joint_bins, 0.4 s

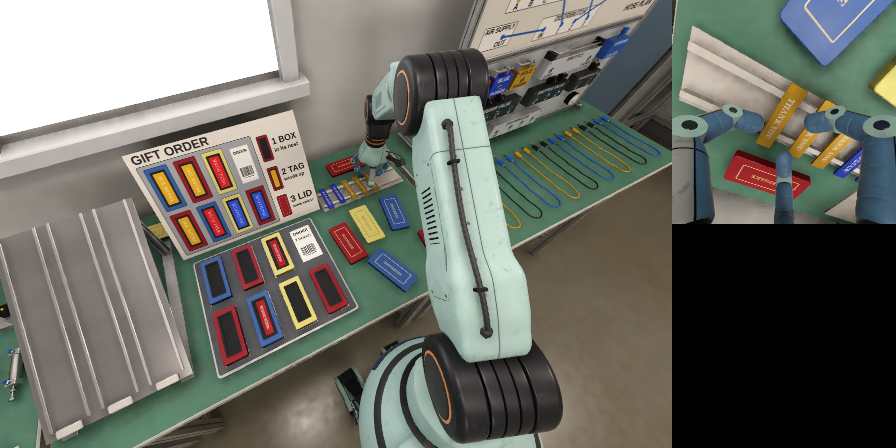R joints 22 48 78 4 48 -112, 542 -222 852, 0 0 -100, 4 100 0, 44, tips 0 -30 133, 26 15 133, -26 15 133. Torso joints 278. Base. Head -28 56. Camera 35 176 1516, 49 -26 -83, -47 -88 0

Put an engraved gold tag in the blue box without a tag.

128 131 128 128 125 128 80 128 128 128 128 128 128 128 128 128 128 128 128 128 128 128
